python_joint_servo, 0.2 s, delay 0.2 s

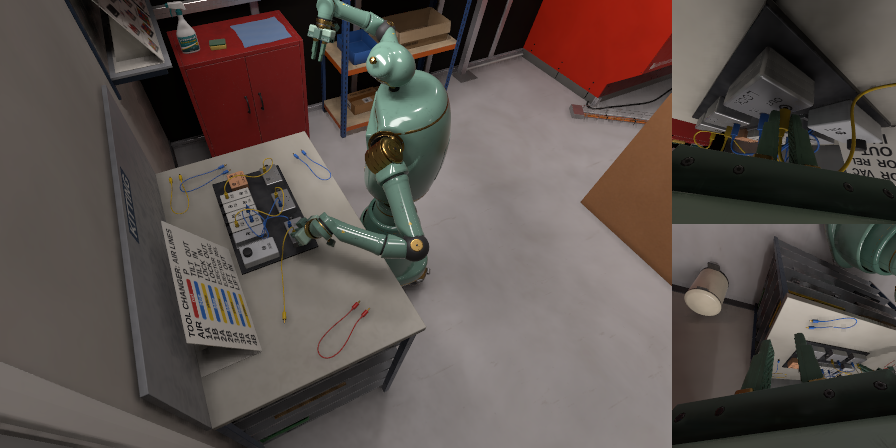R joints 117 76 -82 98 -103 117 -81, 450 -373 1155, 15 41 -90, -94 33 -1, 26. L joints 136 132 -131 131 96 -66 -3, 350 426 921, 62 -27 -73, 40 92 0, 12. Torso joints 303. Base. Camera 48 1158 2020, 12 -59 -80, -98 -20 0
right.servo_j([2.036, 1.330, -1.432, 1.713, -1.794, 2.049, -1.417])
right.gripper.move(0.026)
left.servo_j([2.366, 2.303, -2.295, 2.290, 1.674, -1.147, -0.047])
left.gripper.move(0.012)
torso.move(0.303)
base.move(0.000, 0.000, 0.000)

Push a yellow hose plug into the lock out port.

right.servo_j([2.037, 1.324, -1.432, 1.711, -1.795, 2.049, -1.414])
left.servo_j([2.339, 2.277, -2.332, 2.262, 1.642, -1.075, -0.075])
left.gripper.move(0.000)
